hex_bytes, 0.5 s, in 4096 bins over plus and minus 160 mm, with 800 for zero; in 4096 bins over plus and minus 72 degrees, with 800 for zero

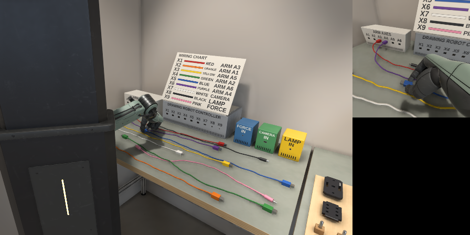R -143 474 1061, -40 87 29, 60 0 80, 2, tips 20 41 148, 21 72 150, 8 53 81, -13 49 72. Base. Camera 493, 2 36 93, 100 -4 0

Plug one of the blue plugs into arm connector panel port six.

93A81562D766801913FFF7FF7FC7FE7FC80D8008018087DC7F981C7D4800800800
